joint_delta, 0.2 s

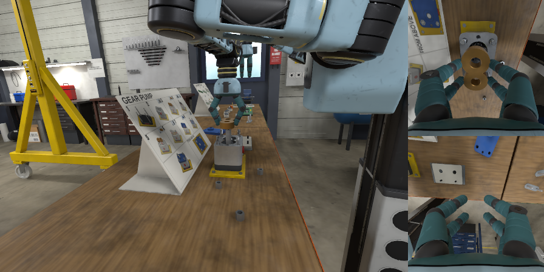R joints 123 80 -94 111 -74 114 -73, 380 -374 310, 0 0 -100, 28 -96 0, 28, tips 19 -22 131, 19 22 131, -19 22 131, -19 -22 131. L joints 101 27 -96 120 -82 85 -76, 346 32 163, 0 1 -100, -98 -21 0, 40, tips 18 27 131, 19 -29 131, -19 -29 131, -19 28 131. Torso joints 754. Base. Camera 149 643 294, 41 -87 -27, -91 -41 -5

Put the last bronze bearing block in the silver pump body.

R500501500501500500500500t500500500i500500500m500500500r500500500 L499503499510498499500485t500480494i500534486m500534486r500468487 B500500500
